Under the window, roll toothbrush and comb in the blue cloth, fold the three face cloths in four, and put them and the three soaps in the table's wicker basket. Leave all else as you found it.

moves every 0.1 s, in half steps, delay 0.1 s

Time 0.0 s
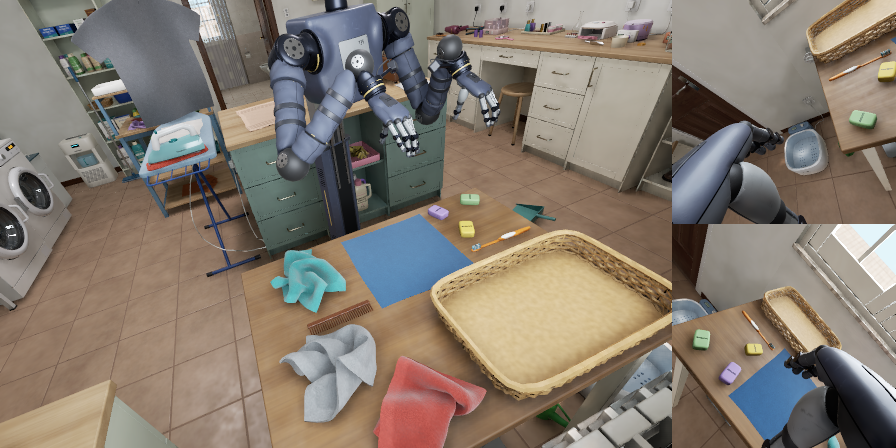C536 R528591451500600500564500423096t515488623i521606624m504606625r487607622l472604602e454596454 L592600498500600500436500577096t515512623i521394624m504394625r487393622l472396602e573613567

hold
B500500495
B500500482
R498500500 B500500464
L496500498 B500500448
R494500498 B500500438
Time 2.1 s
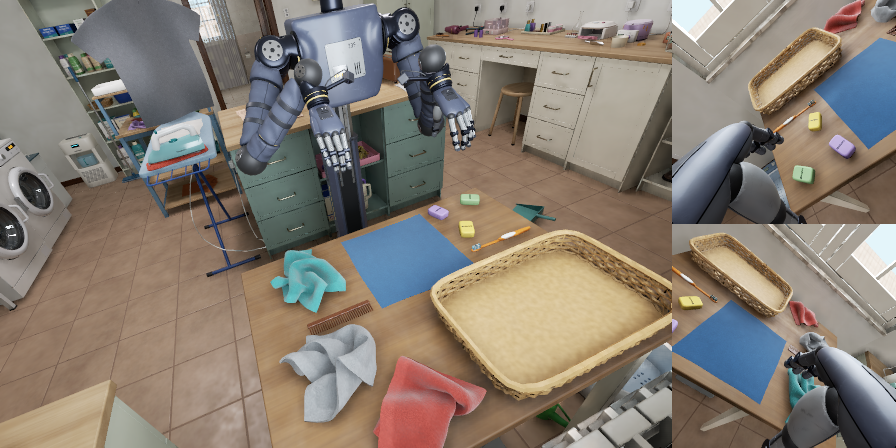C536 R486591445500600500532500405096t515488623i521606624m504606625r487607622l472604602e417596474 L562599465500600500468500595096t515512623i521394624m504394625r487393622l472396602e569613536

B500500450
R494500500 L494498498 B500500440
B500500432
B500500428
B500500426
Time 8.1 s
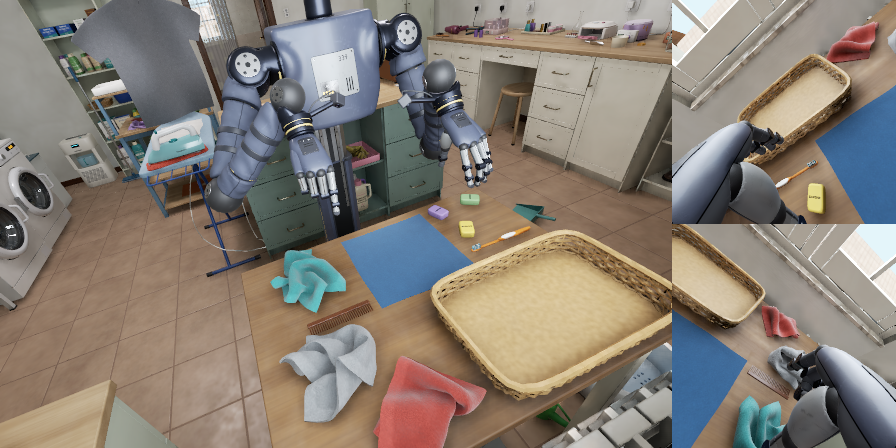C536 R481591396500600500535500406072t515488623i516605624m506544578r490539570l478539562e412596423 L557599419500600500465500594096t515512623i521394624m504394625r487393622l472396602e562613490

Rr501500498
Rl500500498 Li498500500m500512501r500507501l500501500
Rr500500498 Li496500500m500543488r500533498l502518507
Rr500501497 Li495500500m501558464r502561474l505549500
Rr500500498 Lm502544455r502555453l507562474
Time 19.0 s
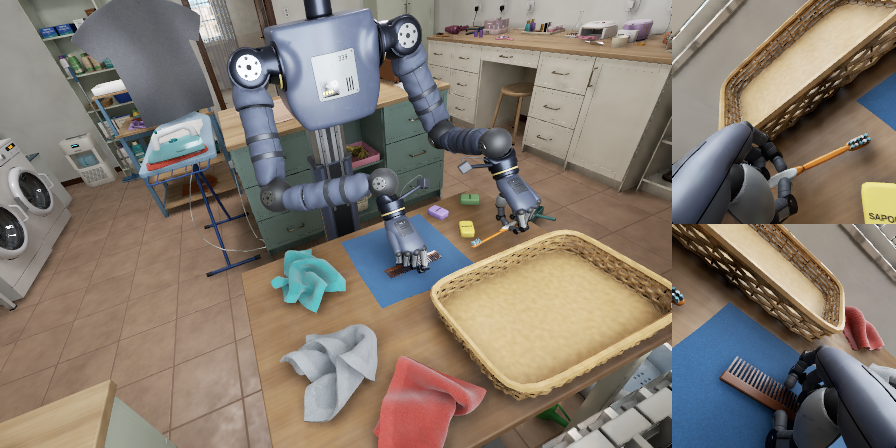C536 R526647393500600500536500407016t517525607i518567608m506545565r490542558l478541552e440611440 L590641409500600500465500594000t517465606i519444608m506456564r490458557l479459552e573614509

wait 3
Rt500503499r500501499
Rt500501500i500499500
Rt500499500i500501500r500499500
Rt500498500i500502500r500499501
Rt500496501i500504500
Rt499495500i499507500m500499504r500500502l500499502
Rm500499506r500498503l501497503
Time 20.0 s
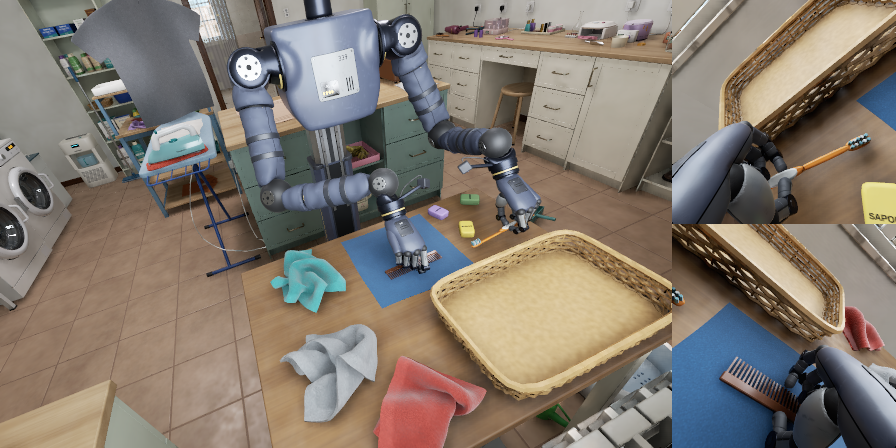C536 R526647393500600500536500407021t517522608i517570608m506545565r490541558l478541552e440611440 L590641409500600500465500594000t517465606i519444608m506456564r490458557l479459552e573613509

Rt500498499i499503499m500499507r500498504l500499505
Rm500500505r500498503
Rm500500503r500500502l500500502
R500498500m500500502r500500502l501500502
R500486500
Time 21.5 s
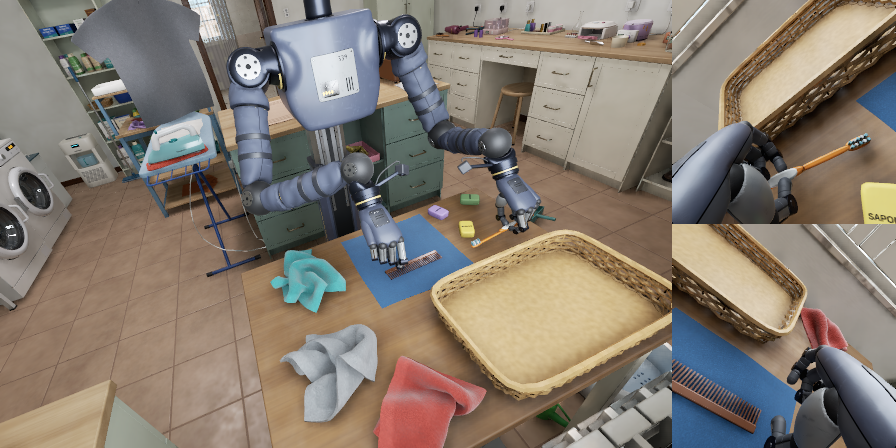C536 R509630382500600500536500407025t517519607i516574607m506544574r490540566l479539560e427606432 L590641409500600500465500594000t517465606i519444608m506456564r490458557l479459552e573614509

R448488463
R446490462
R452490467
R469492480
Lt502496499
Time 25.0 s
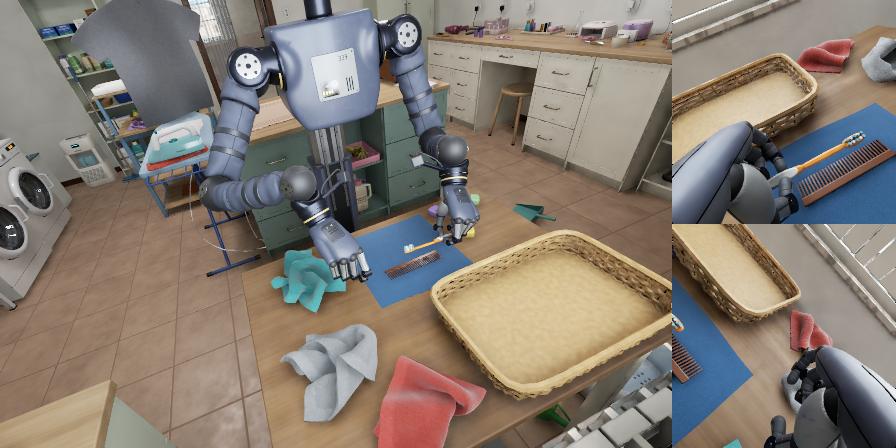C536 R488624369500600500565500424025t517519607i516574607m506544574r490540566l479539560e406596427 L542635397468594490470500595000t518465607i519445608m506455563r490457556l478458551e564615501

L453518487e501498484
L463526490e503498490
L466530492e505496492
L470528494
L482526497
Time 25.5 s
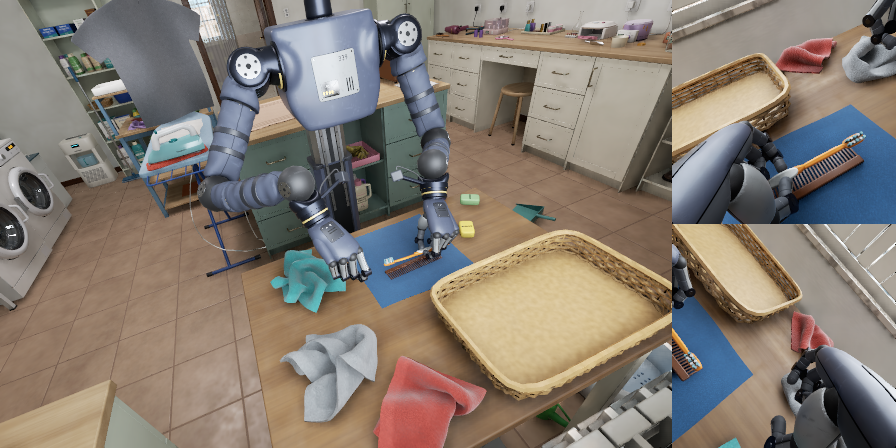C536 R488624369500600500566500425025t517519607i516574607m506544574r490540566l479539560e406596427 L532642394468594490470500596000t518465607i519445608m506455563r490457556l478458551e564615498

L494522500
L502518500
L502516500
L500510500
hold
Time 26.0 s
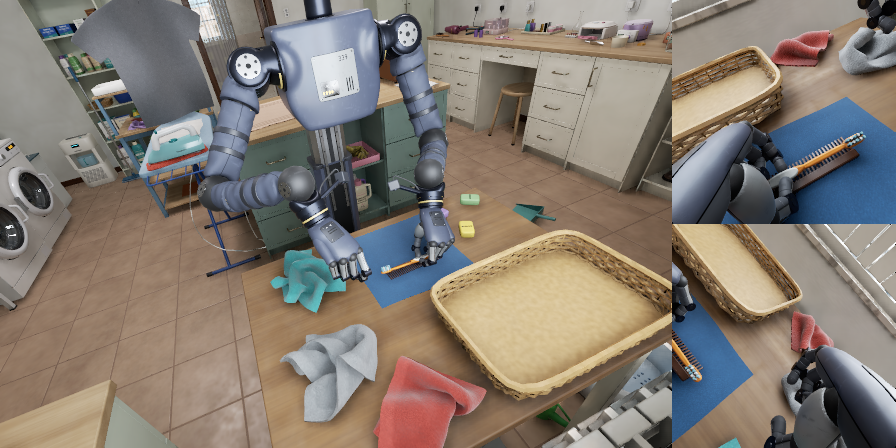C536 R488624369500600500566500424025t517519607i516574607m506544574r490540566l479539560e406596427 L531646394467594490470500596000t518465607i519445608m506455563r490457556l478458551e563615499

hold
hold
L500502500t500490495
L500504500t500493496i502507496
Lt500498499i501503499
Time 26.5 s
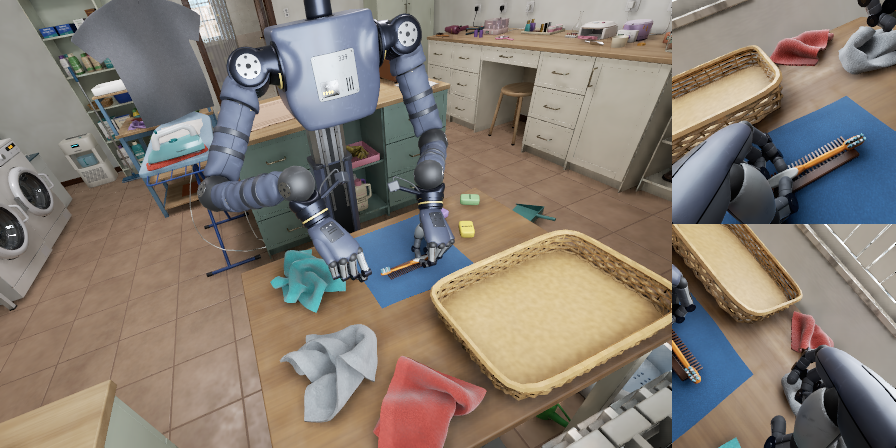C536 R488624369500600500566500424025t517519607i516574607m506544574r490540566l479539560e406596427 L531647394467594490470500596000t518465607i519445608m506455563r490457556l478458551e563615499

Lt500501500i499499500
Lt500502500i499498500
Lt500504500i499496500
Lt500503500
hold
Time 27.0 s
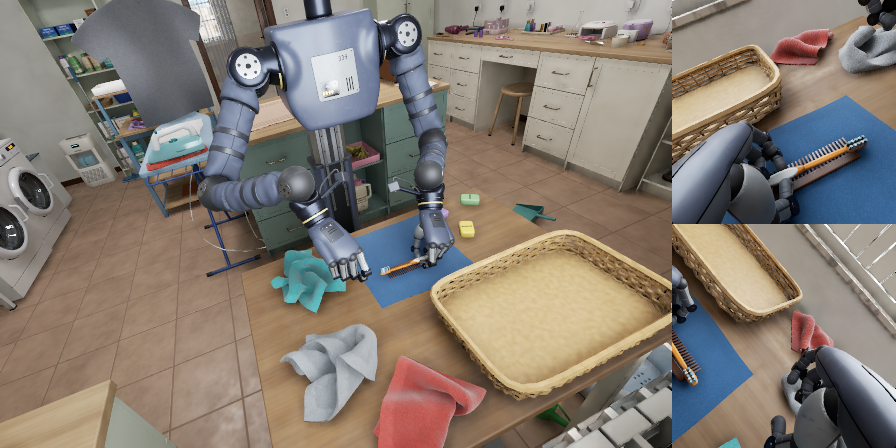C536 R488624369500600500566500424025t517519607i516574607m506544574r490540566l479539560e406596427 L531647394467594490470500596005t518468607i519441608m506455563r490457556l478458551e562615499

Lt500499500i500498500m500501504r500501502l500502502
Lt500502500i499494500m500502507r500503504l500501502
Lt499504501i499493500m500502507r500502506l501502506
Lm500500506l500500504
Lt500503500m500499504r500500503l500501502
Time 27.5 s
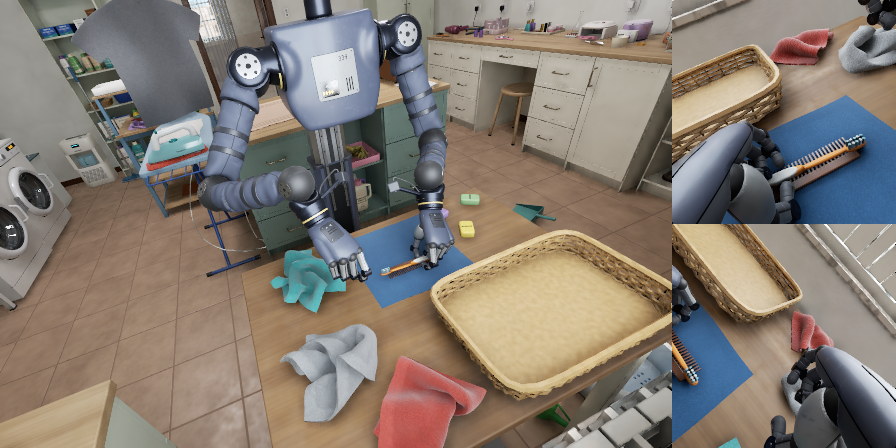C536 R488624369500600500566500424025t517519607i516574607m506544574r490540566l479539560e406596427 L531647394467594490470500596011t517472607i518434608m506457571r490460562l479460556e563615499

L502498500t500501499m500499503r500500502l500500502
L502488502r500500502
R502500502 L502476502r500500502
R517504509 L504470500r500500502l500500501
R535508516 L506470500500502498500t500502500i500498500l500500501
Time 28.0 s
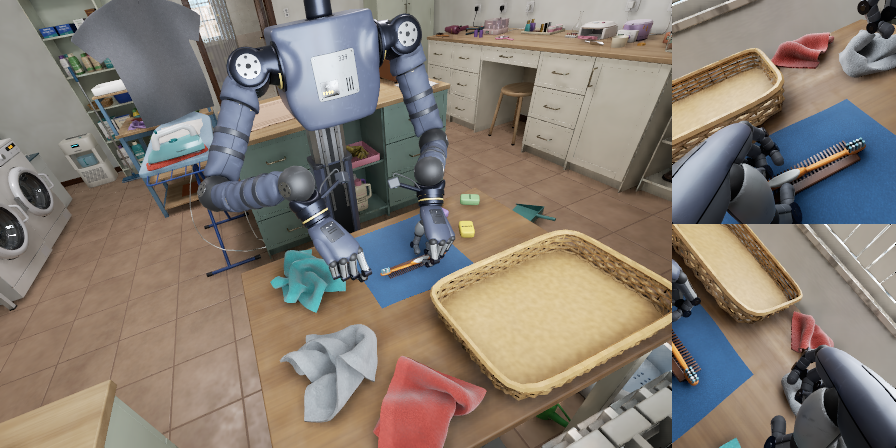C536 R490624370500600500566500424025t517519607i516574607m506544574r490540566l479539560e407597427 L531643394467594490470500595013t517473606i517434608m506456574r490460565l478460558e563615498

R543508519 L518470499501508490500
R543508519 L530470498503516482500t499504500i499496499
R543508519 L536470496505520478500l501501501
R543508519 L538470496505518478500t499504500i499496500
R543508519 L538470498504518476500
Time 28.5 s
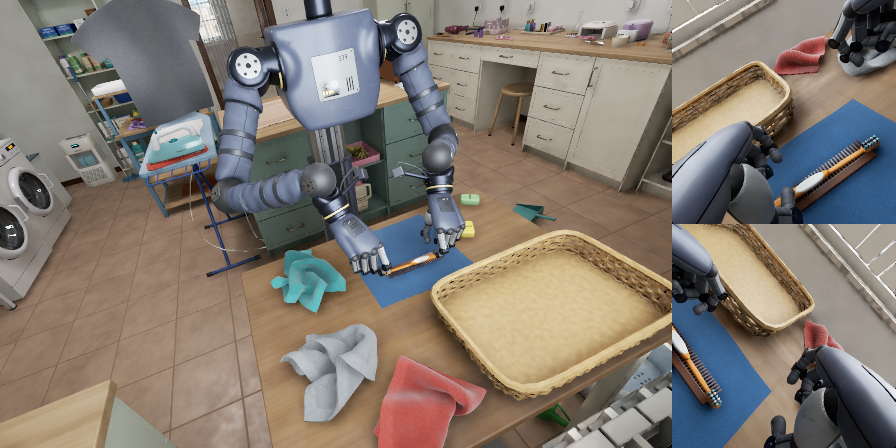C536 R501627375500600500566500424025t517519607i516574607m506544574r490540566l479539560e415600427 L539635394481598496483501599020t517477606i517429607m506456574r490460566l479461560e571611493

R539508519 L536470498504520476500t500504500i500496500
R525504512 L538470498503520478500
L534472498503516480500
L522482497503510486500
hold
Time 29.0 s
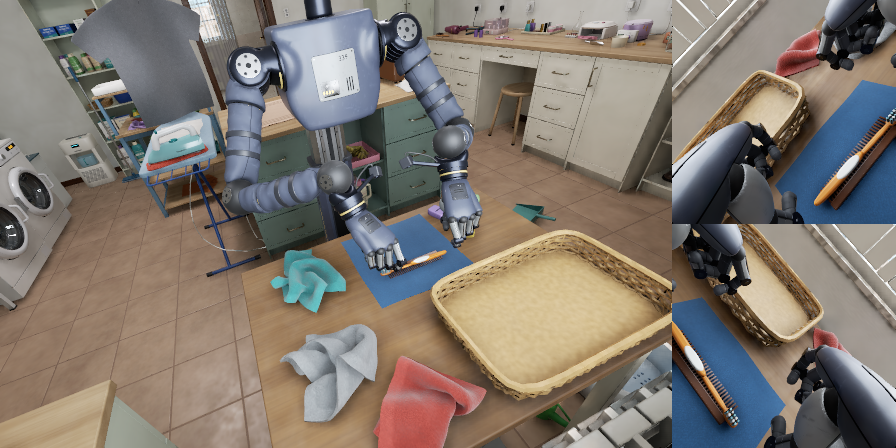C536 R507628377500600500566500424025t517519607i516574607m506544574r490540566l479539560e420602427 L549628394499600500498500600025t517481606i517425607m506456574r490460566l479461560e579605488

hold
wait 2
Rt500498504i500503506m500500505
Rt502491512i501513514m499504522
Rt501480516i503524516m499527543
Rt498473512i505525510m500552544
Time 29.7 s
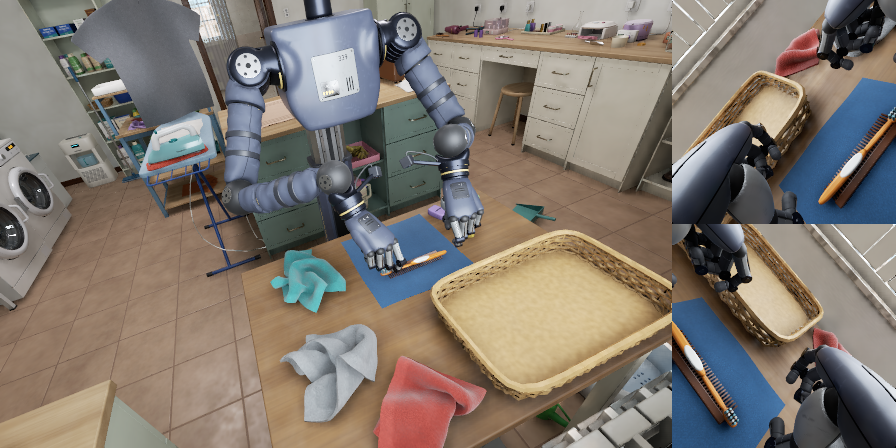C536 R507628377500600500566500424035t518514615i516584618m505544589r490540566l479539560e420602427 L549628394500600500498500600025t517481606i517425607m506456574r490460566l479461560e579605488

Rt498479505i505513504m501556527
Rt498488500i505506500m501533508
Rt499496499m501517500
Ri502502499
hold
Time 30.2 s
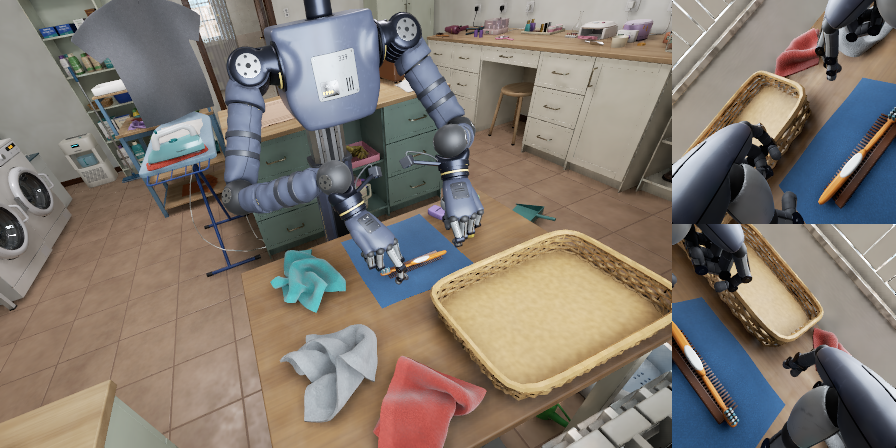C536 R507628377500600500566500424096t515488623i524604625m506603626r490540566l479539560e420602427 L549628394500600500498500600025t517481606i517425607m506456574r490460566l479461560e579605488

Lt500501504i499497506m500500505
Lt501509513i501487515m499496523
Lt501520517i503477516m498474543
Lt497527512i506476510m498448544
Lt498522504i506484502m501444527
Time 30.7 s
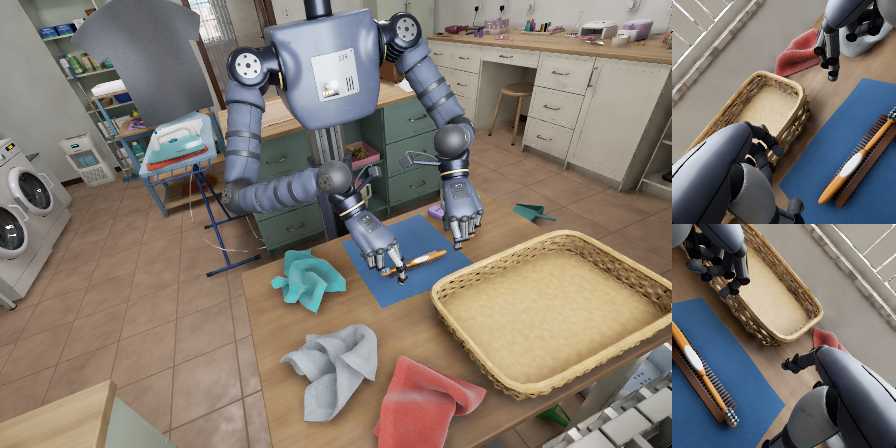C536 R507628377500600500566500424096t515488623i524601626m506606625r490540566l479539560e420602427 L549628394500600500498500600055t518495622i518406624m504444609r490460566l479461560e579605488

Lt499511500
Lt500505499m502483500
Li501497499
hold
R502502500500502500500t500506502i500496500m500494500 L500502500500498500500t500489502i501504500m500507500
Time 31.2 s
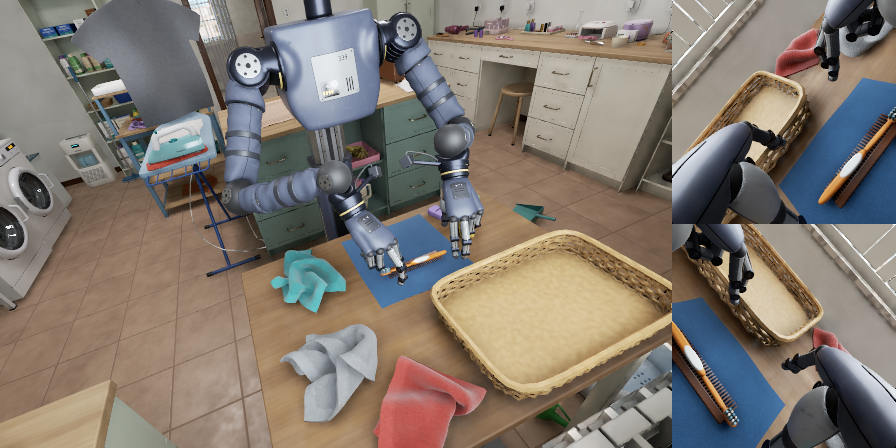C536 R507628377500600500566500424096t515488623i524601626m506606625r490540566l479539560e420602427 L549628394500600500498500600096t515512623i523398625m506394626r490460566l479461560e579605488

R508510499500506500500t500511502i500491500m500488500 L500510498500494500500t500488501i501510500m500512500
R512516499500510500500t500511501m500488500 L502516494500490500500t500486501i500509500m500511500
R514518499500512500500t500511500m500488500 L503518492500488500500t500489500i500505499m500511500
R514518495500510500500t500509499i500494499m500488500 L503518490500490500500t500488500i500507499m500512500
R511524491t500510500i500491500m500488500 L505524488t500488500i500510500m500512500
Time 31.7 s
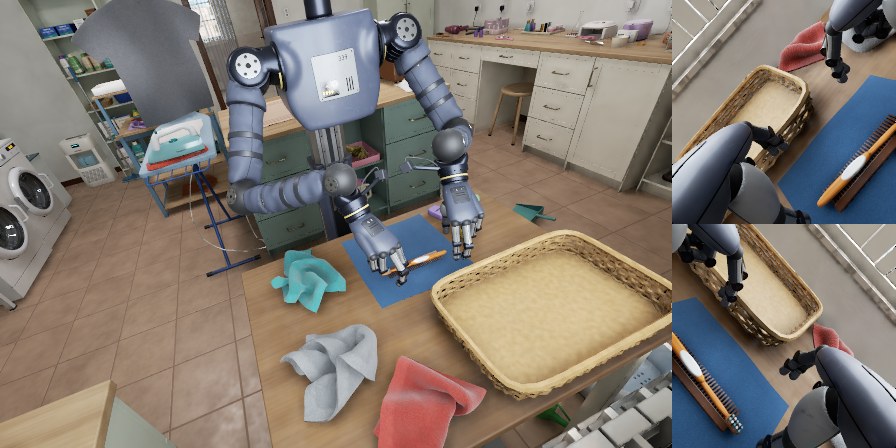C536 R509631377500600500560500420074t515502625i524592626m506591625r490540566l479539560e424604429 L549631392500600501491499600072t515495625i524408626m506409626r490460566l479461560e577606488

R509528487t500511500i500490500m500488500 L505526484t500489500i500510500m500512500
R511530485t500511500i500490500m500488500 L505528484t500490500i500511500m500512500
R511528487t500510500i500489500m500488500 L505528486t500491500i500511500m500512500
R505528492t500509500i500488500m500495500 L505530492t500492500i500512500m500506500
R502524498t500509500i500494500m500495500 L502524496t500498500i500506500m500505500
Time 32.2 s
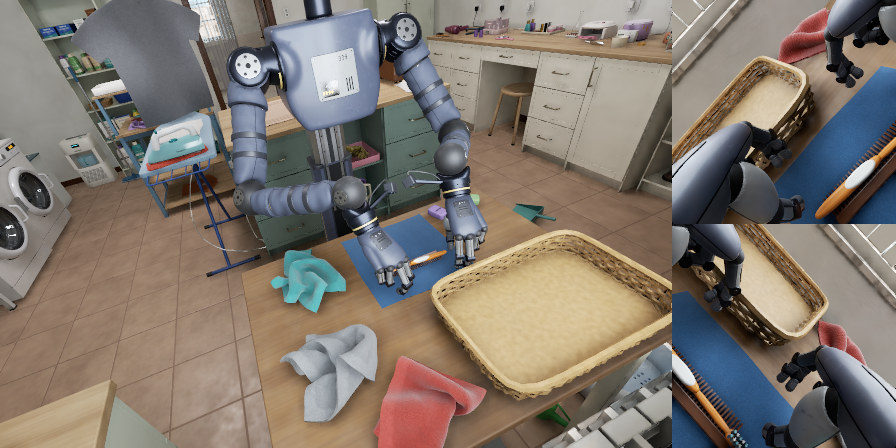C536 R512639373500600500559500419041t515517625i523575626m506572626r490540566l479539560e427604429 L551639389500600501490499599037t515479625i524426626m506429626r490460566l479461560e575606487

R500514500t500503500i500495500 L500514500t500497500i500504500
Rt500504500 Lt500496499i500503499m500504499l500500499
Rt500503499i500496499m500498499l500500499 Lt500490497i500506498m500505498r500500497l500500498
Rt500502500i500499500m500499500l501500500 Lt500499500i500501500m500499500r499500500l500499500
R500500500 L500502500m500498501r500500501l500500501
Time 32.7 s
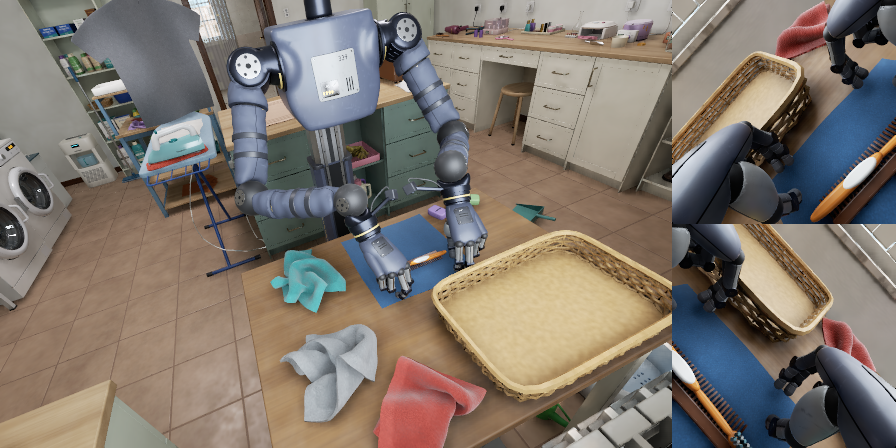C536 R512641373500600500559500419028t515525624i523568625m506568625r490540566l479539559e427605430 L551641388500600500490500599022t515471623i524434625m506435624r490460565l479461558e575607487

R500508500i500501500m500501500 L500508500m500497501
R500514500 L502512498i500499500
R500514500 L502514498
R500510500 L500510500
R500504500
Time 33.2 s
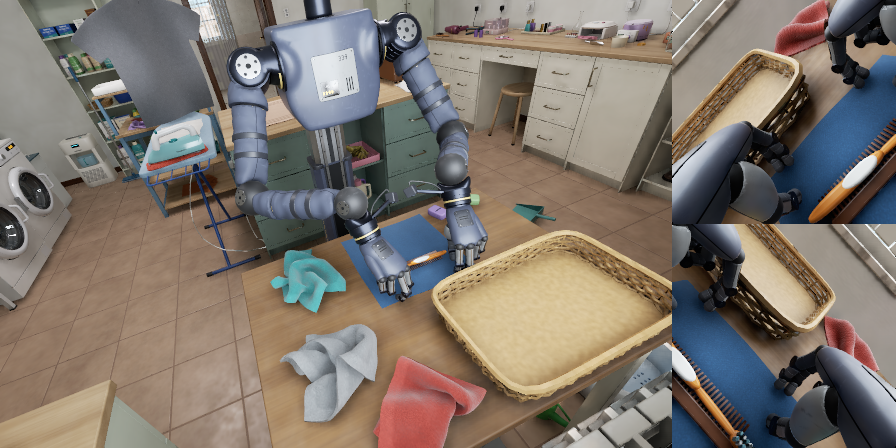C536 R512643373500600500559500419029t515525625i523568625m506569625r490540566l479539560e427605431 L551644388500600500490500599028t515474625i524432625m506432625r490460566l479461560e574607488

R500504500
L500504498500500500500
Rt500501500
hold
Rt500503499i500499500 Lt500497500i500501500m500501500
Rt501510498i500496499m500496499r500500499l500500499 Lt500492498i500503499m500503499r500500498l500500499
Rt502517496i499492498m500493498r500500497l500500497 Lt501486497i499506499m500506498r500500497l501500497
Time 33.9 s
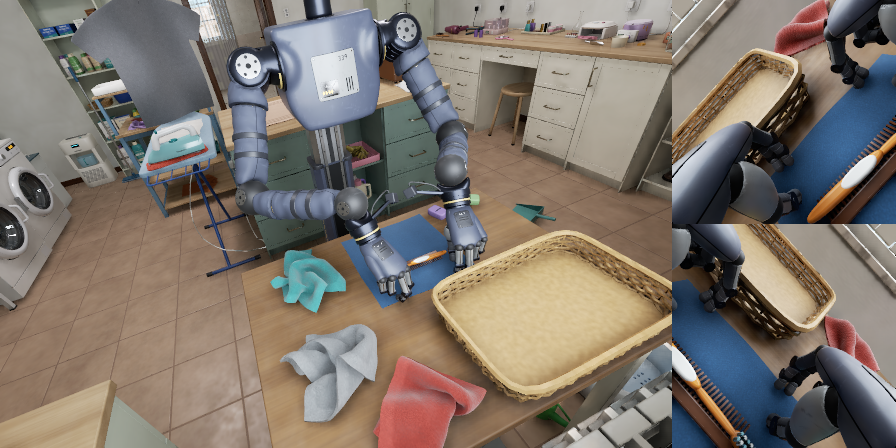C536 R512644373500600500559500419025t515528624i523567625m506568625r490540566l479539559e427605430 L551644388500600500490500599025t515473624i524433625m506433625r490460566l479461560e574607488

Rt502518495i499491498m500492497 L500502500t501486496i499506499m500506498
Rt501511497r500500497 Lt501493498r500500497l501499497
Rt500507498i500495499m500496499r500500497l501500497 Lt500493498i500505499m500504499r500500497l501500497
Rt499501500i500498500 Lt499510503i501498501m500497502r500500502l500500502
Rt500504499i500497499m500496500r500500497 Lt499504502i500499500m500499501
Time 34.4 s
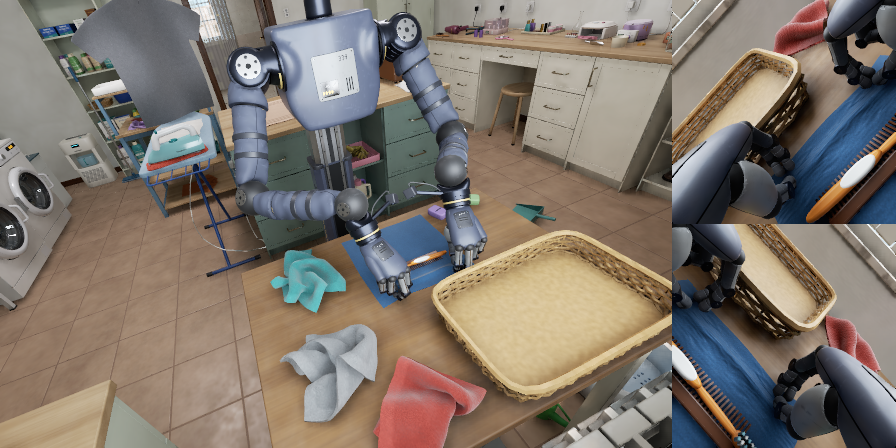C536 R512644373500600500559500419000t517545620i523558623m506559622r491540561l480539555e427605431 L551644388500600500490500599006t516460621i523440624m506439623r490460562l479461556e574607488

Rt500502500i500497500r500500497l500500498 Lt500496499i500503499m500503499r500499501l500500501
Rt501506498i499495499m500496499l500500498 Lt502483494i499508498m500509497r500500497l500500498
Rm500497500r499501498l500501498
Rt501507498i499494499m499496500r499501498 L500500500i499505499r500500497l501499498
Rm499497499l500501499 Lt500495498i499504499m499503499r500500497l501499498
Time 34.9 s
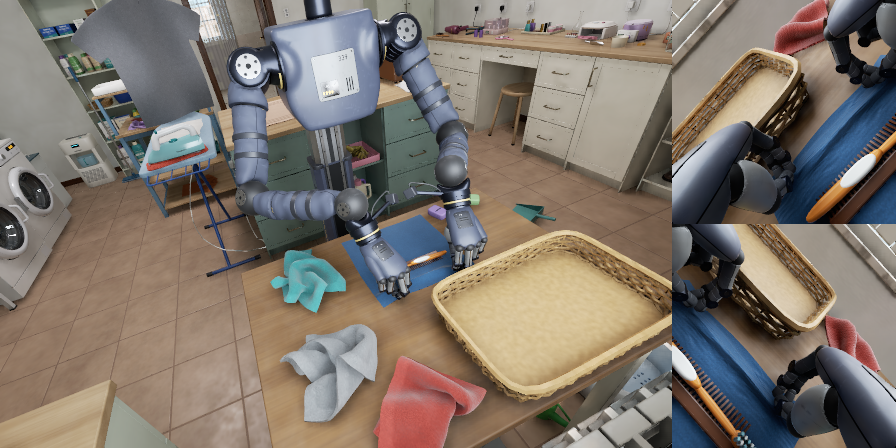C536 R512644373500600500559500419000t516547620i522556624m506555622r490540558l479540552e427605431 L551644388500600500490500599000t517452619i523444623m506445622r491460561l479461556e574607488

Rt501508497i499493498m500496499r500501499l500501499 Lt500495499l501499498
Rt501509497i499493498m500496499 Li500505499m500503500r499500497l500500498
Rm500496499r500502499l500501499 Lt501494498m500503499l500500498
Rt501509496i499492497m500496498 Lt501493497i499506498m500504499r500499498
Rt501510496m500495498 Lt501492497i499507498m500504499l500499498
Lm500504499l500499499
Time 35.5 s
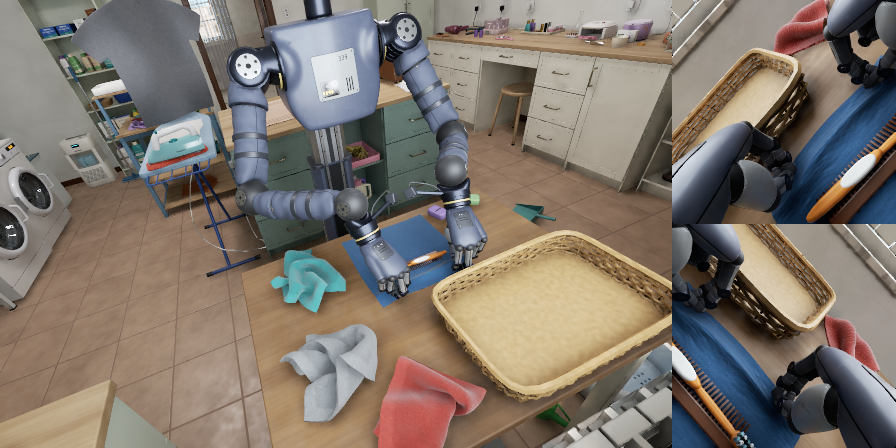C536 R512644373500600500559500419000t516548621i523555624m506553623r490542556l478542551e427605431 L551644388500600500490500599000t516452620i523445624m506447623r491459557l479459552e574607488

Ri499492497 Lt499507505i501501502m501500503r500500509l500501508
Li500502501
Rt501511495 Lt499504503i500503501m500502502
Ri498492497 Lt499498501i500505500m500505500
Lt500496500i500505499m500505500
R500496500 L500498502t500495500i500506499m500505500
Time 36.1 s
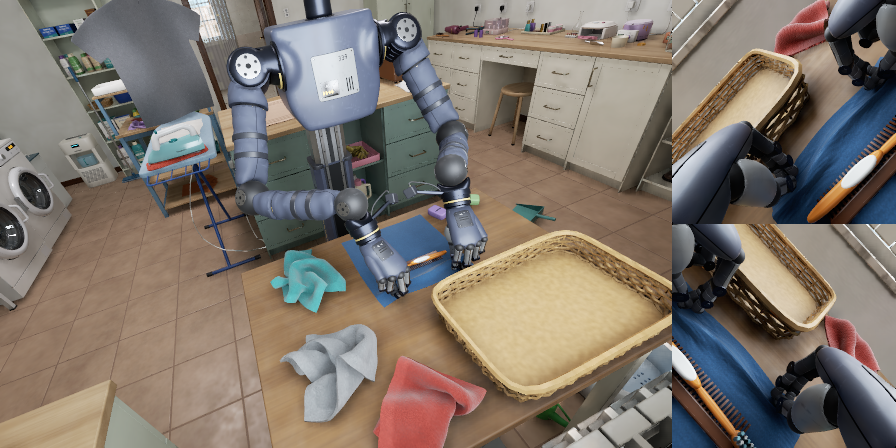C536 R512644373500600500559500419000t516548621i524555624m506553623r490542556l478542551e427605431 L551644388500600500490500599000t515458625i524448626m507449626r490459566l479461560e574607488

R500490502 L500492504t500492497i499505498m499504498r500500499l500500499
R500484502 L498486504t501483493i497508497m499508495r500500497l500500497
R498482504i498491497 L498482504t502474489i495513494m498513492l501500497
R498480506t499491503i500502501m500504502r500500502l500499502 L498480506t502475490m498513493r500500497
R495480512t499495504i500498501m500499503r500498510l501497509e490494495 L495480510m498512494r499500497l501499498
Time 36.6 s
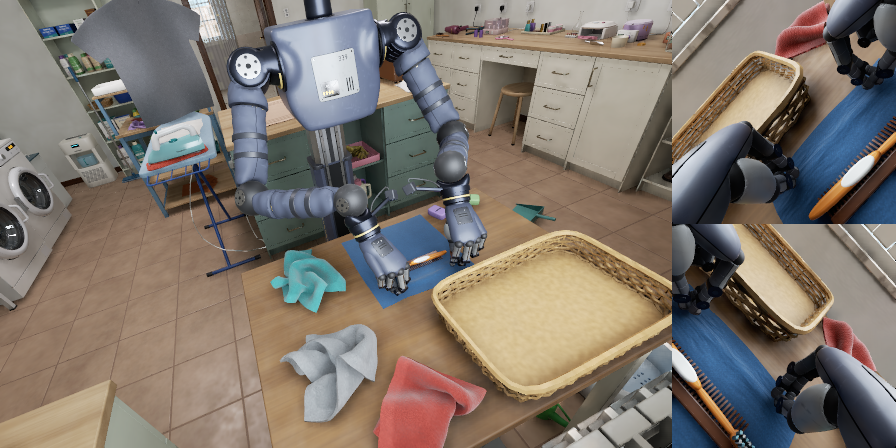C536 R512641374500600500559500419000t516548621i523555625m506553623r490543556l478542551e426605430 L551641389500600500490500599000t515456625i524450625m507451625r491459563l479461557e575607488

R495480516t499496503i500497500m500499502 L495480514l500500498
R493478516i500495500m500496501 L495480516t499501499i500499500m499498500r500500497l500500498
R495486512t500506498i500497499m500497498 L495486512r500499500l500500499
R498494504t501514495i499494498m500494497r500500498l500501498 L498492506t500499499i500501500m501500499r500500502l500500502
Rt502522491i498490496m499490495r500500497l501500497 L500498500t501486494i498507497m500506496l500500502
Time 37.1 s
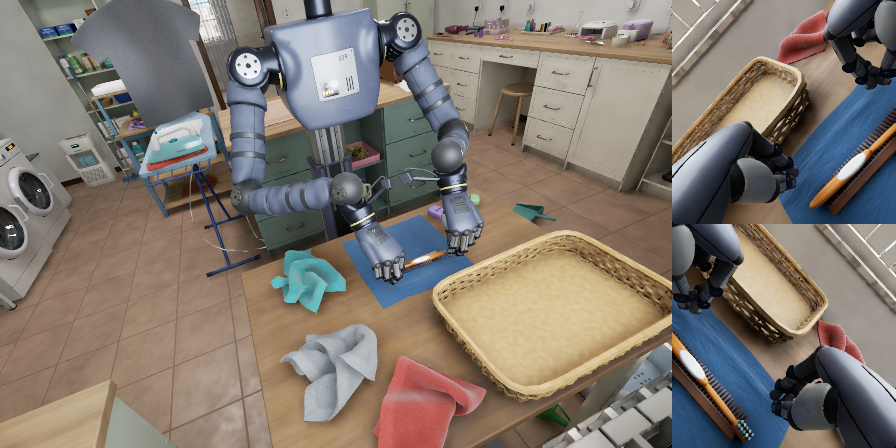C536 R510636377500600500559500419000t515543624i524552625m506552625r490541566l479539560e424604430 L549636392500600500490500599000t515457625i524448626m506449626r490459561l479460555e576607489

Rt502521491m499491495r500500497l501500497 Lt501483494i498509497m499507496r500500499l500500499
Rm499491495r500500497l501500497 Lt501486495i498507497m499506497
Ri497491496r500500497 Lt501485494i498508496m499507496r500500497
Rr500500497l500500498 Lt501489496i498506497m500505497r500499498l500499499
R502498502r500500497l500500498 Lt501487495i498507497m500506497
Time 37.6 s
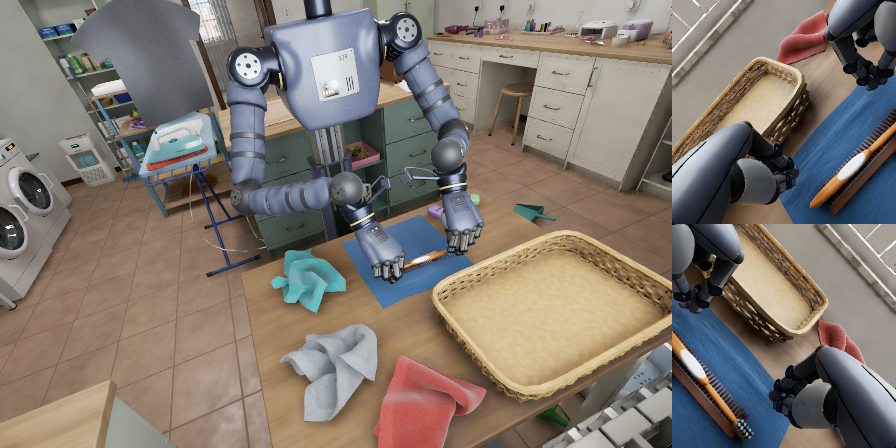C536 R510636377500600500559500419000t515546624i524551625m506550625r490540561l479539555e424604430 L549636392500600500490500599000t515455624i524449625m506450625r490459560l478460554e576607489

Rl500500498 Lt501485494i497508497m499507497l501499499
R502500500r500501497l500501498 Lr500499499
Lt501487495i498508497m499506497
Rl500501499
Rr499501499l500501499
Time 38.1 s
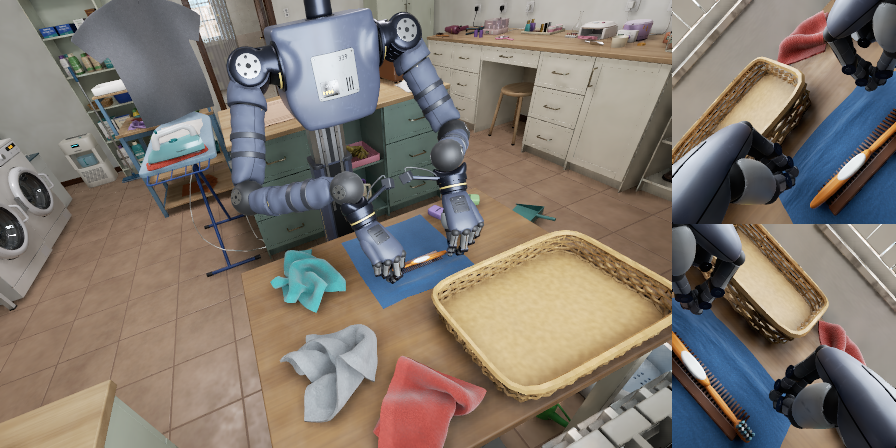C536 R511636377500600500559500419000t515546624i524551625m506550625r490542557l479541552e424604430 L549636392500600500490500599000t515455624i525449625m506450625r490458558l479459553e576607489

Rl500501499 Lt501488495i498507497
Rr499501499l500501499
Rr500501499l500501499
Rr500501499 Lt501487494i497507497
Lt501486494m500506496
Lt501485494i497508497m500507496
Lt502483493i497509496l500500499
Lt502484493r500500499
Lt501486495i497508497m499506497
Lt501485494m499507496
Lt501486494
Lt501489495i498508497m499505497
Lt501489496r500500501l500500501
Lt501487495i498509497m499506497
